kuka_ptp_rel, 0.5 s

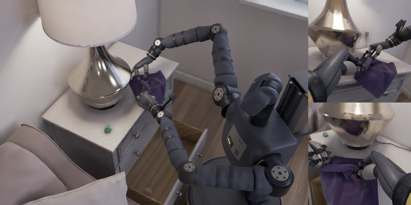R joints 29 120 -57 93 -10 43 147, 393 -555 761, 12 53 -84, 98 -21 1, 0, tips 19 44 123, 26 53 127, 5 44 123, -12 114 119, -24 66 109. L joints 85 -20 -95 72 26 -17 108, 390 -427 784, -27 -77 -58, -71 56 -42, 0, tips 14 -42 126, 25 -48 125, 6 -52 128, -13 -73 122, -22 -42 51. Torso joints 392. Camera 692 661 2007, -19 -63 -75, -96 28 1

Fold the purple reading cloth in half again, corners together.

L: PTP_REL {A1 -0.76, A2 0.57, A3 -0.74, A4 -1.28, A5 0.03, A6 1.90, A7 -0.63}
